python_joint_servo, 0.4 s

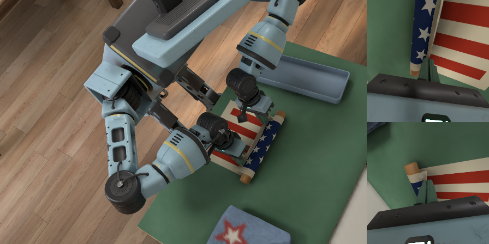R joints 133 50 -101 132 71 -79 -8, 465 -190 34, 35 2 -94, -94 -4 -35, 2. L joints 147 5 -112 110 -94 69 17, 456 -23 35, 33 2 -95, -94 -4 -33, 2. Torso joints 302. Base. Camera 801 -518 1206, -43 26 -86, 79 57 -23
right.servo_j([2.314, 0.879, -1.768, 2.299, 1.239, -1.383, -0.145])
right.gripper.move(0.002)
left.servo_j([2.560, 0.095, -1.959, 1.929, -1.638, 1.208, 0.300])
left.gripper.move(0.002)
torso.move(0.302)
base.move(0.000, 0.000, 0.000)

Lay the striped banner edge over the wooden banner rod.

right.servo_j([2.281, 0.865, -1.795, 2.266, 1.187, -1.350, -0.150])
right.gripper.move(0.000)
left.servo_j([2.536, 0.079, -1.997, 1.896, -1.666, 1.177, 0.291])
left.gripper.move(0.000)
torso.move(0.303)
